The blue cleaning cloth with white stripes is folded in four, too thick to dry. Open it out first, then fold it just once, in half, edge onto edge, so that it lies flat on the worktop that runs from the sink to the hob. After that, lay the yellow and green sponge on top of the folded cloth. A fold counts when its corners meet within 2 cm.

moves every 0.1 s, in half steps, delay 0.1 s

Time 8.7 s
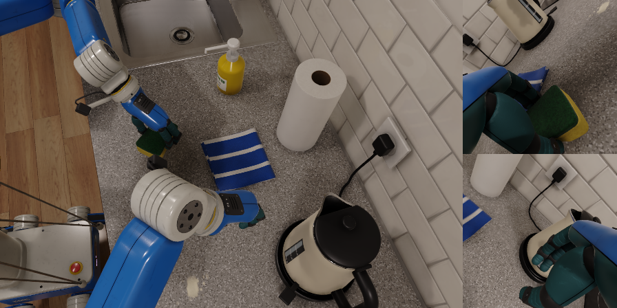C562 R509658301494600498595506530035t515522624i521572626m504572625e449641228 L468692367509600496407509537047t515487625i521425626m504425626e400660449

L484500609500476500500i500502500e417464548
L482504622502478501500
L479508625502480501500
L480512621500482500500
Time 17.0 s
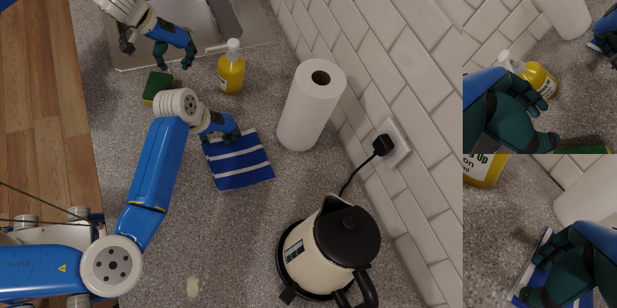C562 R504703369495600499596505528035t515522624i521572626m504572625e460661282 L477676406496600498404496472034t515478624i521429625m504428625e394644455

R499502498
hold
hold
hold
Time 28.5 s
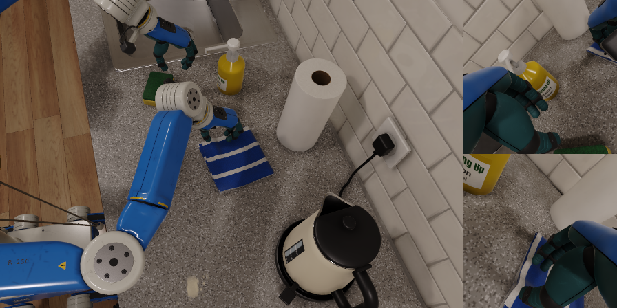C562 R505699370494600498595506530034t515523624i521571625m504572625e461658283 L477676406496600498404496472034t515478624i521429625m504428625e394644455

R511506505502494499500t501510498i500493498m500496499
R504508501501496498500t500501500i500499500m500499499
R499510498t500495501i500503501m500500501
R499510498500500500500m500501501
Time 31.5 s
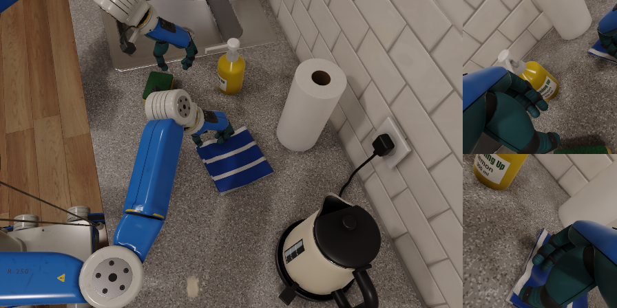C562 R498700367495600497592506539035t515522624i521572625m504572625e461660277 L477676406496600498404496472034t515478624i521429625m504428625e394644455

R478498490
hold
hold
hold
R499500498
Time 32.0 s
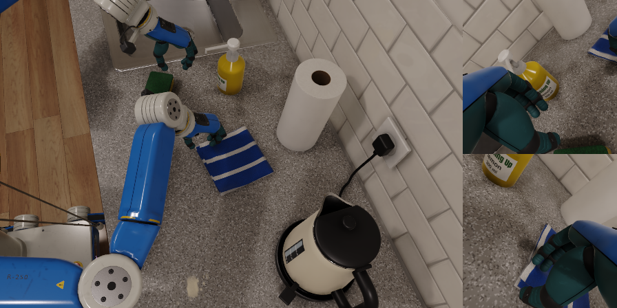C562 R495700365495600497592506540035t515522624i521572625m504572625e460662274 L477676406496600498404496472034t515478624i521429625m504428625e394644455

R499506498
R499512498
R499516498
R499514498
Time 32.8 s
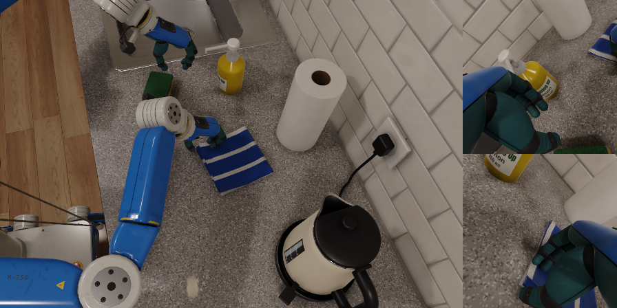C562 R495704365495600498592506540035t515522624i521571625m504572625e460663274 L477676406496600498404496472034t515478624i521429625m504428625e394644455

hold
R499502498m500500501
hold
Ri501501501
hold
hold
hold
hold
hold
Ri500502500m500501500
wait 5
Ri500502501
hold
Rm499501500
hold
hold
Ri500503500
hold
Rm501501500
hold
Rm501500500
Ri501502500
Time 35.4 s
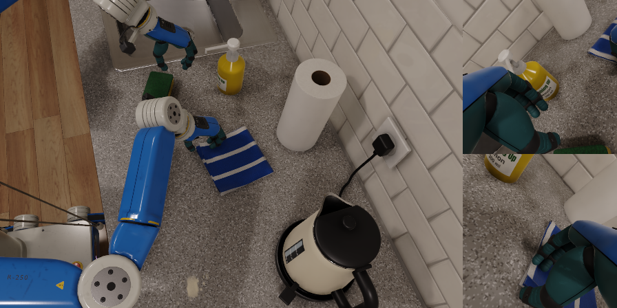C562 R495704365495600498592506540035t515522624i521572625m504572625e460663274 L477676406496600498404496472034t515478624i521429625m504428625e394644455

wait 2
R499494498499498502500
R499486498
R502482501500498500500
R506482502500498500500i500499500
R515486504500496500500
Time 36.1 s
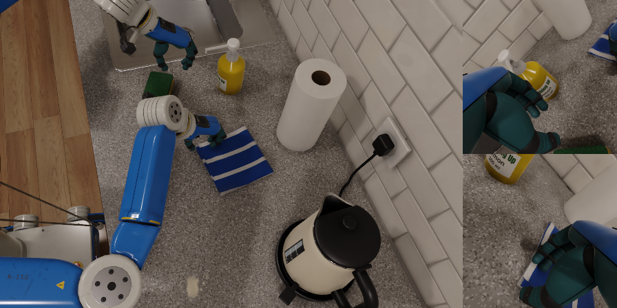C562 R495702365494600497591506541036t515522624i522573625m505572625e460662274 L477677406496600498404496472034t515478624i521429625m504428625e394644455

R525490509
R526494511
R520496509500498500500
R512496503
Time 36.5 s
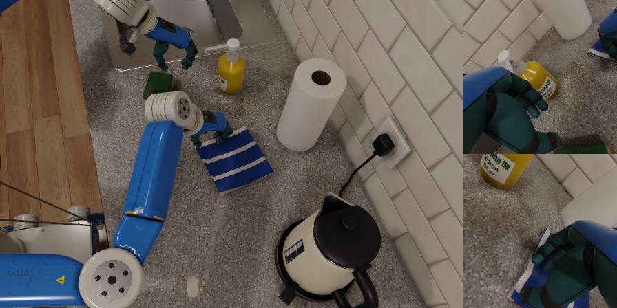C562 R500701368494600497590507542035t515522624i522572625m505572625e461660277 L477676406496600498404496472034t515478624i521429625m504428625e394644455

hold
hold
R499498498502500499500
R499502498
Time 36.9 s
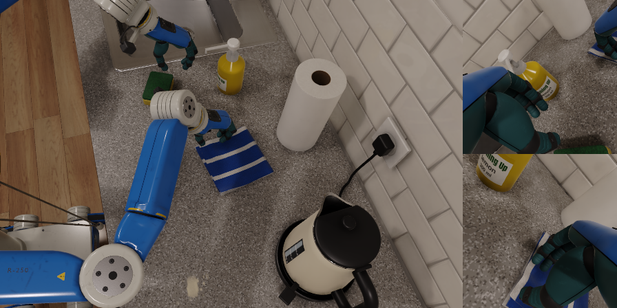C562 R501700368494600497590507543035t515522624i522572625m505572625e461660277 L477676406496600498404496472034t515478624i521429625m504428625e394644455

R499504498501500498500
R499506498501500498500
R497508497
R497508497501500496500
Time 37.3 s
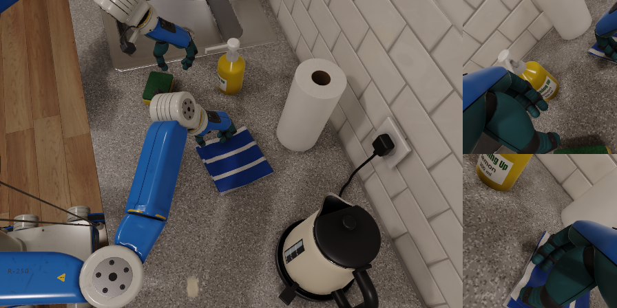C562 R501702368495600498590505543035t515522624i522572625m505572625e461660277 L477676406496600498404496472034t515478624i521429625m504428625e394644455

R499506498
hold
R499500498
hold
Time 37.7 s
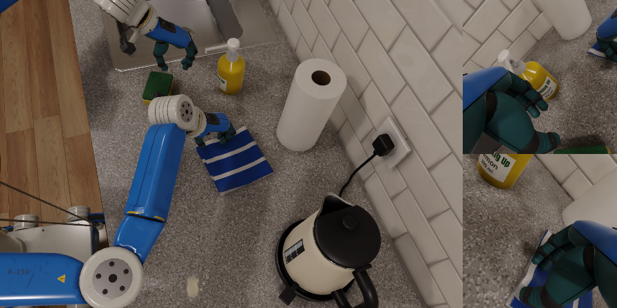C562 R501703368497600498590504543035t515522624i522572625m505572625e460661276 L477676406496600498404496472034t515478624i521429625m504428625e394644455

hold
Ri499499500
hold
Rt501504500i500498500m500499500
Rt501513497i500492498m500496499
Rt502521495i500487497m500493498
Rt502521494i499486497m500492498
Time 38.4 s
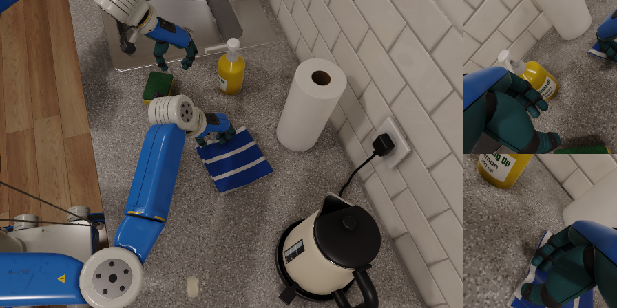C562 R501703368497600498590504543018t516534622i521564624m505568624e460661276 L477676406496600498404496472034t515478624i521429625m504428625e394644455

Rt501512497i500492498m500494499
Rt500501500i500498500
Rt499495503i500502501m500499501
Rt499493503i500503502
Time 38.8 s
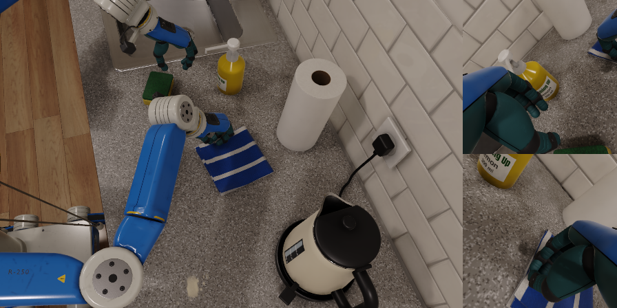C562 R501703368497600498590504543003t517542620i521558623m505563623e460661276 L477676406496600498404496472034t515478624i521429625m504428625e394644455

Rt498483504i500511503m500506502
Rt499485503
Rt499492502i500504501m500502501
R499492498t500492500i500506500m500505500
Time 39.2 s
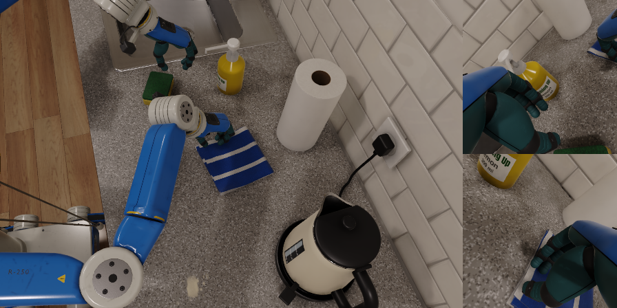C562 R501703368497600498590504543025t515528624i521567625m505567625e460661276 L477676406496600498404496472034t515478624i521429625m504428625e394644455

R499486498t500495500i500506500
R499484498e498502499
R497486497i500501500
R497492497
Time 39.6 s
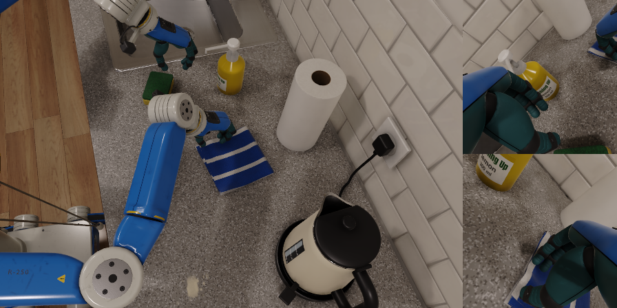C562 R501701368497600498590504543035t515523624i521572625m504572625e460661277 L477676406496600498404496472034t515478624i521429625m504428625e394644455

R497494495
hold
R497498495
R497500497
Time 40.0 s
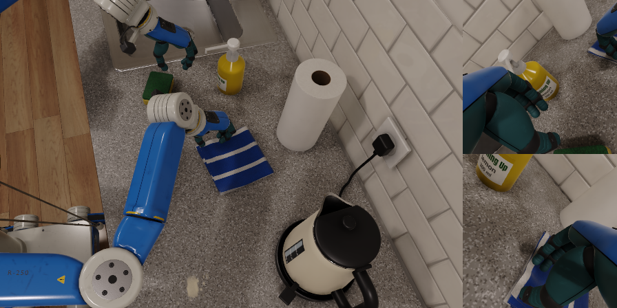C562 R501701368497600498590504543035t515522624i521572625m504572625e460661276 L477676406496600498404496472034t515478624i521429625m504428625e394644455

R497502497
R499504498
R499508498
R499508498
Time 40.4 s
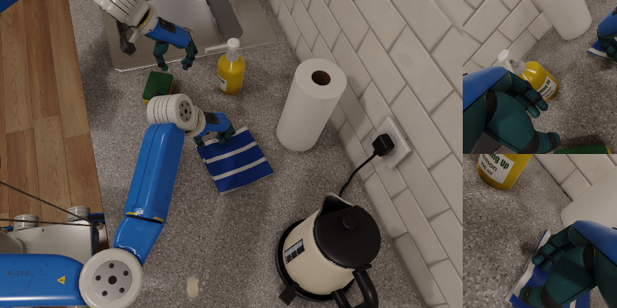C562 R501702368497600498590504543035t515522624i521572625m504572625e460661276 L477676406496600498404496472034t515478624i521429625m504428625e394644455

R499506498
hold
hold
R498492499
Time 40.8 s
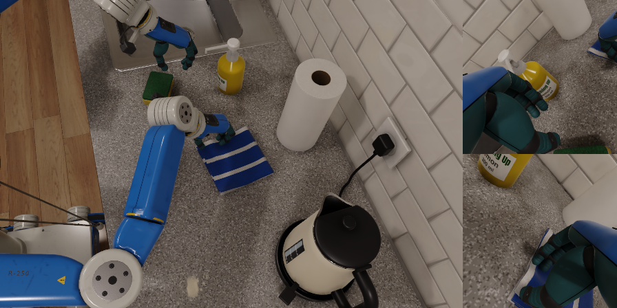C562 R501703368497600498590504543035t515522624i521572625m504572625e460662276 L477676406496600498404496472034t515478624i521429625m504428625e394644455

R500488500
hold
hold
R499500498
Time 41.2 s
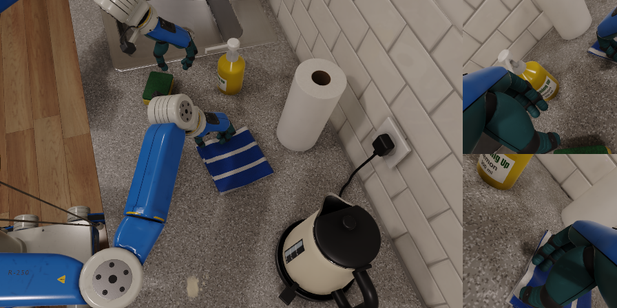C562 R501702368497600498590504543035t515522624i521572625m504572625e460661276 L477676406496600498404496472034t515478624i521429625m504428625e394644455

R499502498
R499504498
R499502498
hold
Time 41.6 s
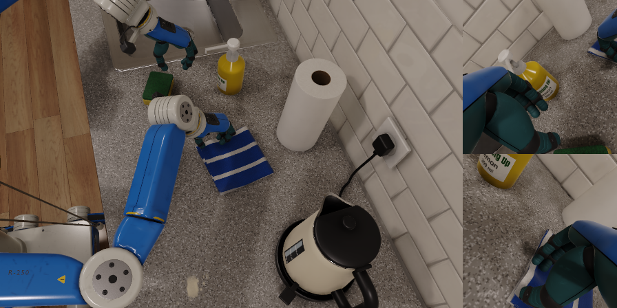C562 R501703368497600498590504543035t515522624i521572625m504572625e460662276 L477676406496600498404496472034t515478624i521429625m504428625e394644455

hold
Rt501508500
Rt501510500
R499498498t501509500
hold
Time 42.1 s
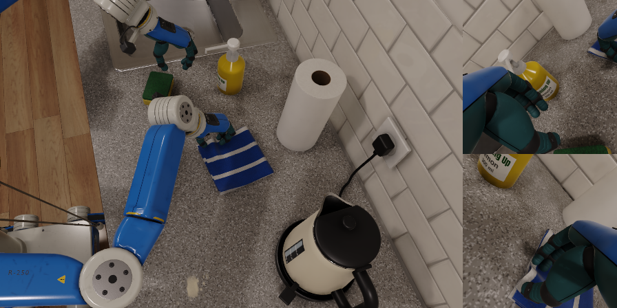C562 R501703368497600498590504543026t516531624i521572625m504572625e460662276 L477676406496600498404496472034t515478624i521429625m504428625e394644455

hold
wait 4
L499498496502506501500
L500502494501514502500
L498506491501528504500
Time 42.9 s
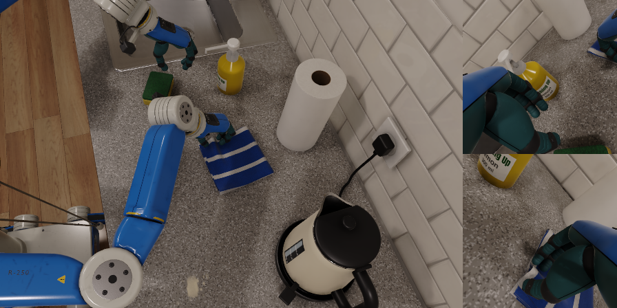C562 R501703368497600498590504543025t516532624i521572625m504572625e460662276 L477677406496600499403495475034t515478624i521429625m504428625e394644455

L499508489503540505500
L499512487504552507500e493498504
L498516483504560507500
L499518481504566509500
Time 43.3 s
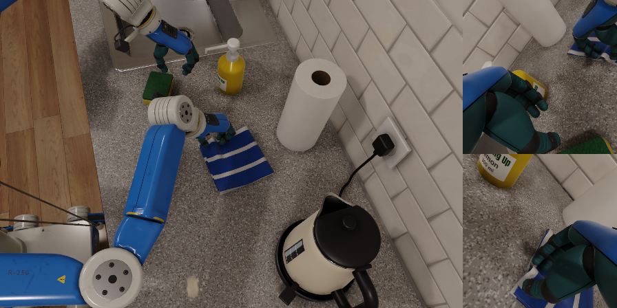C562 R501703368497600498590504543025t516532624i521572625m504572625e460662276 L477679404492600502400492499034t515478624i521429625m504428625e393644456

L499518479504570509500
L499518481503572511500
L497518481503574511500
L497518481504572509500
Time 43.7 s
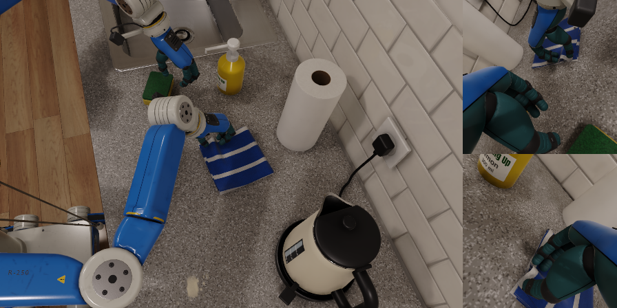C562 R501703368497600498590504543025t516532624i521572625m504572625e460662276 L476683401488599511415484550034t515478624i521429625m504428625e396647454

L497516481504568507500
L498514483504558507500
L498512485504548507500
L499508489503536505500
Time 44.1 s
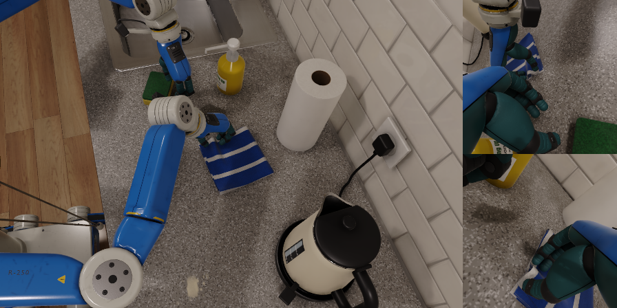C562 R501703368497600498590504543025t516532624i521572625m504572625e460662276 L476687398488598518442479578034t515478624i521429625m504428625e401649451

L498504493501522502500
L497500495502510501500
hold
L499496498
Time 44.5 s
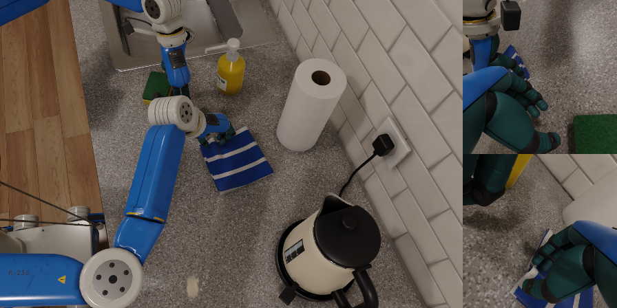C562 R501703368497600498590504543025t516532624i521572625m504572625e460662276 L476689397490597521457476587034t515478624i521429625m504428625e404650449

L499496498500500500500
hold
Lt500495501i499493501m500494501
Lt500494501m500493502
Lt500494500i500493500m500493501
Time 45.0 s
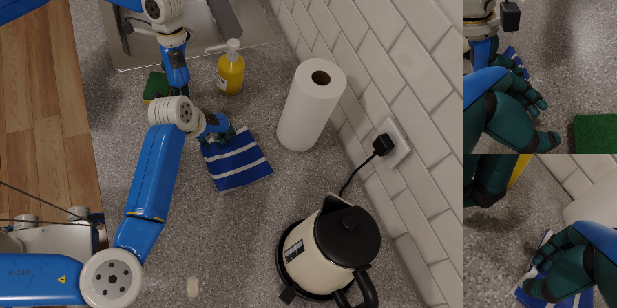C562 R501703368497600498590504543025t516532624i521572625m504572625e460662276 L476688397490597521458476587036t515474625i521423626m504424626e404650449

Lt501492499i501493500m500493501
Lt501491499i501493500m500493501
Lt501492499i501493500m500493501
Lt501492499i500493500m500492501
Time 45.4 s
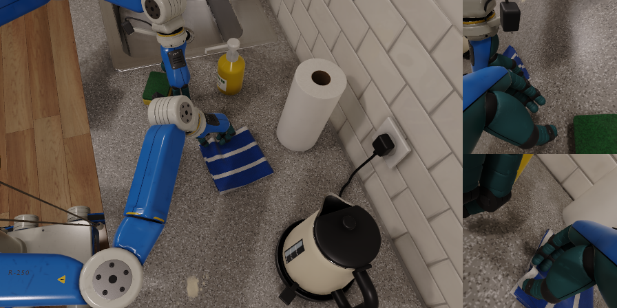C562 R501703368497600498590504543025t516532624i521572625m504572625e460662276 L476688397490597521458476587035t516465624i522415626m504415627e404650449

Lt501492498i500493499m500492500
Lt501493499i500493499m500492500
Li501493499m500492500
Li501493499m500492500
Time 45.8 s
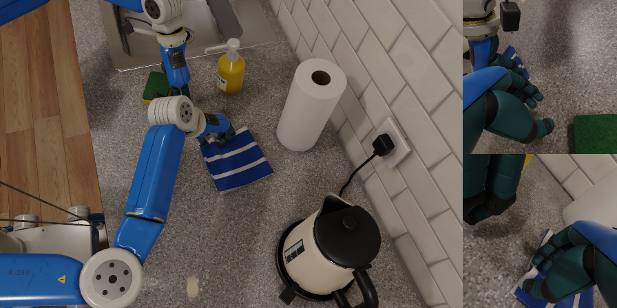C562 R501703368497600498590504543025t516532624i521572625m504572625e460662276 L476688397490597521458476587035t517457623i522407625m504406628e404650449

Li501493499m500492500
Li500493498m500492499
Li500493498m500492499
Li500493498m500492499
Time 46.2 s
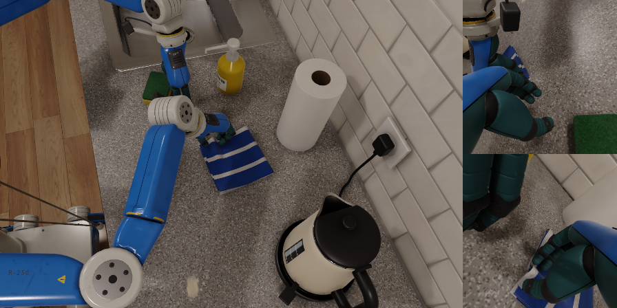C562 R501703368497600498590504543025t516532624i521572625m504572625e460662276 L476688397490597521458476587045t517456623i523397623m504395627e404650449

Li501493498m500492499
L496496499i501493498m500492498
Li501493498m500492498
Li500493497m500492497
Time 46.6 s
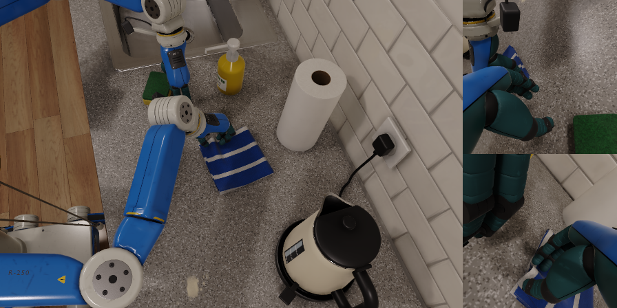C562 R501703368497600498590504543025t516532624i521572625m504572625e460662276 L476688397490597521458476587055t517456623i524388621m504384625e404650449

Li500493497m500492497
Li500493497m500493497
Li500494497m500494497
Lt513495498i501494496m500494497
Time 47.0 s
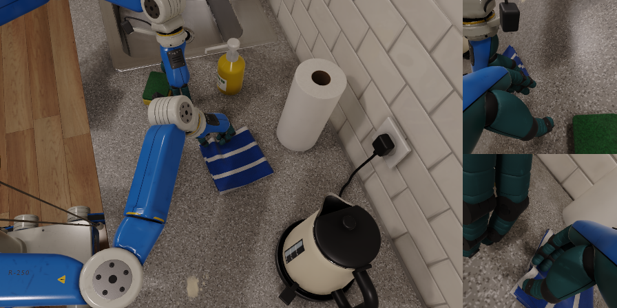C562 R501703368497600498590504543025t516532624i521572625m504572625e460662276 L476688397490597521458476587064t517456623i524379617m504375622e404650449

Lt534482490i501490493m500489495
Lt543467476i502487490m501483491
Lt531457463i502485487m501482488
Lt507457459m500486489
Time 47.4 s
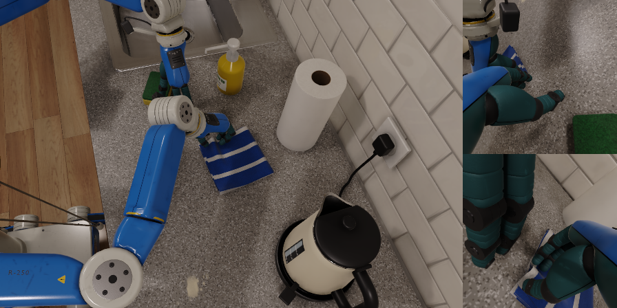C562 R501703368497600498590504543025t516532624i521572625m504572625e460662276 L476688397490597521458476587050t563426601i526365606m504357612e404650449

Lt497472473m500490491
Lt492485486i501496496m500494494
Lt493495497i501497496
L499498498t495498501m500498497
